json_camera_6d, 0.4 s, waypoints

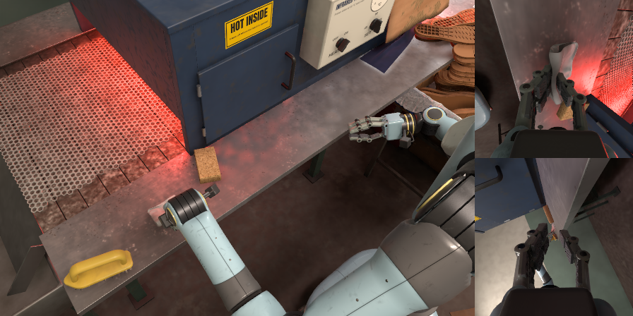R 349 -78 1154, -97 13 20, 23 78 58, 20. L -168 150 985, -29 20 94, -51 -86 3, 3. Camera 934, 0 -59 -81
{"right": {"position": [0.349, -0.078, 1.154], "rotation": [0.075, -0.607, 0.791, 0.225, 0.783, 0.580], "gripper": 0.020}, "left": {"position": [-0.168, 0.150, 0.985], "rotation": [-0.811, 0.468, -0.352, -0.508, -0.861, 0.027], "gripper": 0.003}}

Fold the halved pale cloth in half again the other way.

{"right": {"position": [0.350, -0.078, 1.154], "rotation": [0.074, -0.608, 0.791, 0.225, 0.783, 0.580], "gripper": 0.020}, "left": {"position": [-0.170, 0.132, 0.930], "rotation": [-0.812, 0.471, -0.345, -0.568, -0.772, 0.284], "gripper": 0.006}}
